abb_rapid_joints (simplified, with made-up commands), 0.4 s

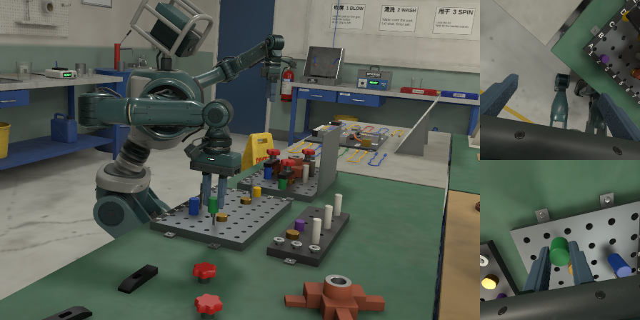R joints 81 123 -77 109 -84 94 -75, 188 -589 98, 0 0 -100, -88 48 0, 25. L joints 110 47 -77 98 -71 115 -123, 424 225 263, 0 0 -100, 0 -100 0, 110. Torso joints 282. Base. Camera 139 -1678 467, 9 97 -24, 99 -8 7
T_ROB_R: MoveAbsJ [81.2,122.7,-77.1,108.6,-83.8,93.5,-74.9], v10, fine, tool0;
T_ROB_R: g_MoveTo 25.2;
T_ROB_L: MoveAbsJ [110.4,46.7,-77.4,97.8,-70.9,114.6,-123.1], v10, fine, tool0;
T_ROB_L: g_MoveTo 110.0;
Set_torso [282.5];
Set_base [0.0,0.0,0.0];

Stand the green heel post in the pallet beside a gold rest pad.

T_ROB_R: MoveAbsJ [80.9,125.4,-82.2,111.5,-84.9,88.5,-75.1], v80, fine, tool0;
T_ROB_R: g_MoveTo 0.8;
Set_base [0.1,0.1,0.0];
